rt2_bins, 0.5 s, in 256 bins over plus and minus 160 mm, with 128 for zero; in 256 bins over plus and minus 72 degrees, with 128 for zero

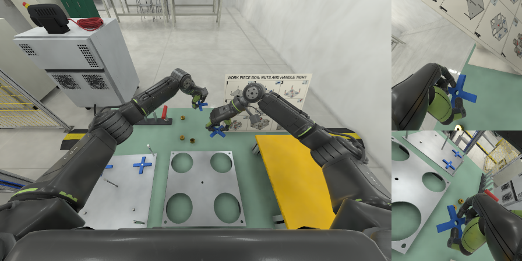R 465 -98 121, 0 1 -100, -3 100 1, 13, tips 17 27 107, 17 65 109, 6 45 63, -10 42 56, -22 42 51. L 640 -22 120, -1 -1 -100, -79 61 0, 13, tips 17 -27 107, 17 -65 108, 6 -45 63, -10 -42 56, -22 -41 51. Base. Head 0 52. Camera 100 -1 590, 62 0 -79, 0 -100 0

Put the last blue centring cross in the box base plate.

0 128 128 128 128 128 128 255 128 128 128 128 128 128 128 128 128 128 128 128 128 128 128 128 128 128 128 128 128 255 128 128 128 128 128 128 128 128 128 128 128 128 128 128 128 103 166 128 128 128
